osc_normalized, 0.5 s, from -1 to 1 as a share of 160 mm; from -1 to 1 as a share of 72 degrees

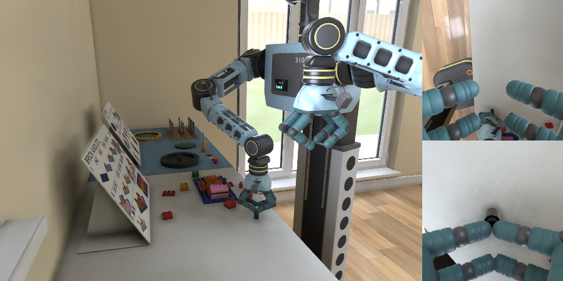R 314 60 20, 0 0 -100, 66 -75 0, 0, tips 19 -8 109, 19 8 109, -19 8 108, -19 -5 108. L 423 340 317, 0 1 -100, 94 -34 0, 22, tips 19 19 109, 19 -19 109, -19 -19 109, -19 19 109. Base. Camera 941 733 511, -54 -80 -27, -83 56 -1

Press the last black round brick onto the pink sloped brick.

[0.002, -0.003, 0.125, 0.000, 0.000, 0.000, 1.00, 0.000, 0.000, 0.000, 0.000, 0.000, 0.000, 0.000, 0.000, 0.000, 0.000, 0.000, 0.000, 0.000, 0.000, 0.000, 0.000, 0.000, 0.000, 0.60, 0.000, 0.000, 0.000, 0.000, 0.000, 0.000, 0.000, 0.000, 0.000, 0.000, 0.000, 0.000, 0.000, 0.000, 0.000]
